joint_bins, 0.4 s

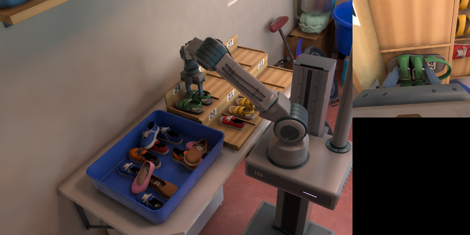R joints 72 46 -50 92 37 63 48, -82 -525 140, 0 4 -100, 1 100 4, 59. Torso joints 609. Base. Camera 1026 307 1076, -59 -52 -61, -58 80 -12

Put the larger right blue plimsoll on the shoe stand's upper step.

124 117 125 122 116 138 120 138 128 128 128 128
